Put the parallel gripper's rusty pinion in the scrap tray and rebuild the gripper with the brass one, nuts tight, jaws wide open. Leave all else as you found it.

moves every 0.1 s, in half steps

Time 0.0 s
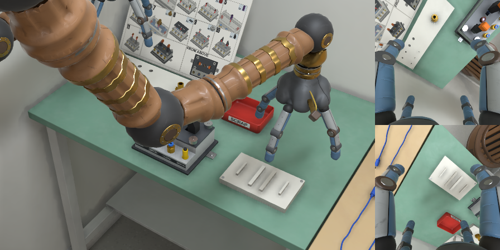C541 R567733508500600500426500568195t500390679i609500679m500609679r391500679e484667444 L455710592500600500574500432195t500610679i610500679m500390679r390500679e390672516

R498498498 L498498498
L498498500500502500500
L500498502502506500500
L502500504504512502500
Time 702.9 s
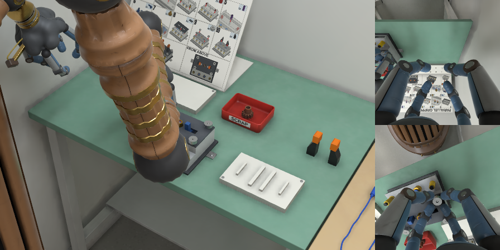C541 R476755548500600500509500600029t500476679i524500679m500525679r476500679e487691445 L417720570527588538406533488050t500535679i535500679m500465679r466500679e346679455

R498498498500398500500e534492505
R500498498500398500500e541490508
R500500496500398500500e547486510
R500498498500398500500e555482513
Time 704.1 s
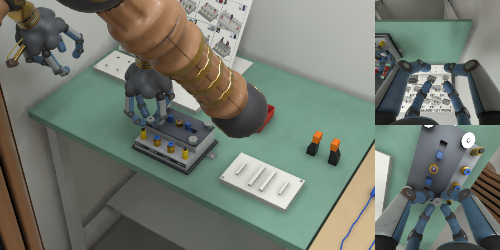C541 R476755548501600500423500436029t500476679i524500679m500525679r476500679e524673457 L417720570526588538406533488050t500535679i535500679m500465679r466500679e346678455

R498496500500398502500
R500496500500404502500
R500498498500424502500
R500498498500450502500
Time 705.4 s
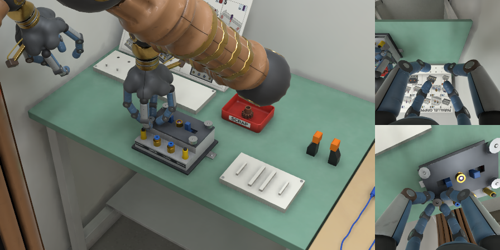C541 R476756548501600500484500401025t500478679i522500679m500522679r478500679e535661466 L417720570526588538406533488050t500535679i535500679m500465679r466500679e345678455

Rt500504500i495500500m500495500r505500500
Rt500501500i498500499m500498499r502500499
Rt500504498i494500497m500494497r507500496
Rt500507496i489500494m500490494r511500493
Rt500508495i488500493m500489494r513500493
Ri488500493
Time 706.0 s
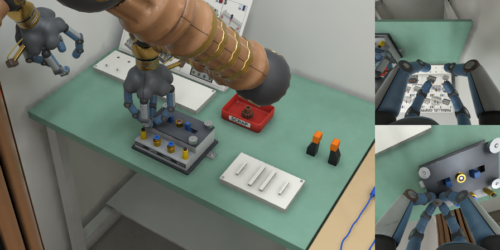C541 R476756548501600500484500401018t500481678i519500678m500519678r481501678e535661466 L417720570526588538406533488050t500535679i535500679m500465679r466500679e345678455

Rm500489494
Rr513499493
Ri488500493
Rt500508496
R498498498500516500500i487500493m501488494r514499493
R498498498500538500500
R498498498500564500500t500509495i486501492m500487493r515499492
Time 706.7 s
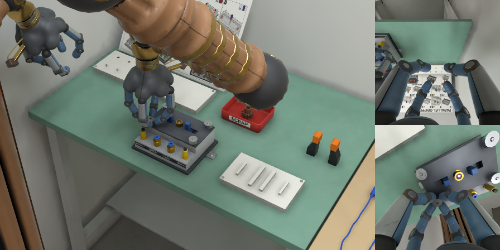C541 R476756548500600500470500405018t500480678i519499678m500518677r481501678e533663464 L417720570526588538406533488050t500535679i535500679m500465679r466500679e345678455

R500498500500588500500i485501491m500487492r516499491
R500498500502600500500r516498491
R500498498502602498500m500486492
R500496498500602498500
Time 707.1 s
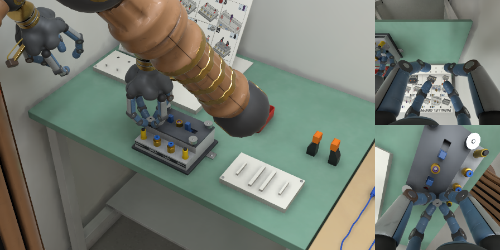C541 R476756548500600500415500448018t500481677i519499677m500518677r481501678e523674456 L417720569526588538406533488050t500535679i535500679m500465679r466500679e345678455

R500496498500602498500
R500498498500602498500
R500496498500602498500
R500496498500602500500
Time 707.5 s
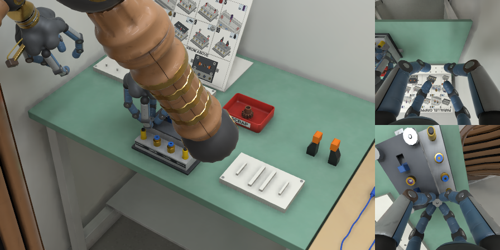C541 R476756548500600500401500514018t500481677i519499677m500518677r481501678e508683449 L417720570526588538406533488050t500535679i535500679m500465679r466500679e345679455

R500498498500602498500
R500498498500602498500t500509495i485502492r516497491
R500496498500602498500e451518491
R500496498500602498500e458514494
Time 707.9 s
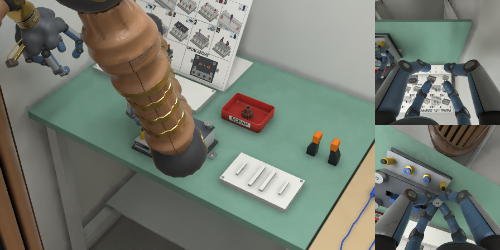C541 R476756548499600500448500586018t500481677i519500678m500518677r481501678e495689446 L417720570526588538406533488050t500535679i535500679m500465679r466500679e346679455

R500498498500602498500e460510494
R500498498500602498500e464508495
R500496498500602500500e470506495
R500496498502600500500e476506496
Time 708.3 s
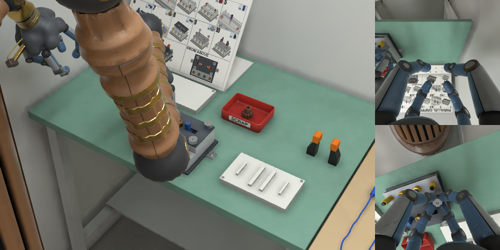C541 R476756548500600499514501599018t500481677i519500678m500518677r481500678e487691445 L417720570526588538406533488050t500535679i535500679m500465679r466500679e346679455

R500498498502598498500
R500496498500598498500
R498496498500596500500
R498498498500596500500m500487493
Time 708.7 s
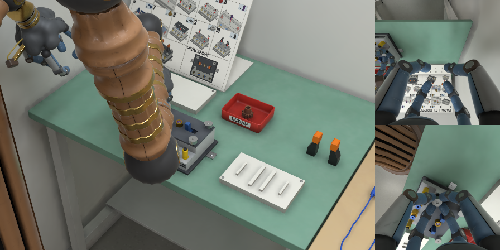C541 R476756548500600500584500554018t500481677i519500678m500518677r481500678e482692445 L417720570526588538406533488050t500535679i535500679m500465679r466500679e346679455

R498498498502598500500
R498496498502598500500
R498496498500596500500
R498498498500596500500
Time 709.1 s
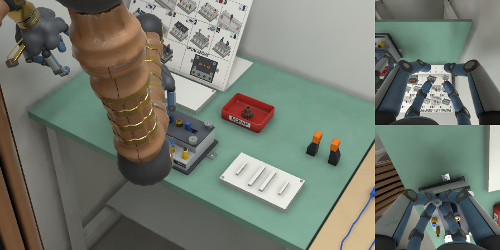C541 R476756548500600500599500483018t500481677i519500678m500518677r481500678e479692444 L417720570526588538406533488050t500535679i535500679m500465679r466500679e346679455

R498496498500598498500
R498496498500598498500
R498498498500594500500e500500500
R498498498502590500500
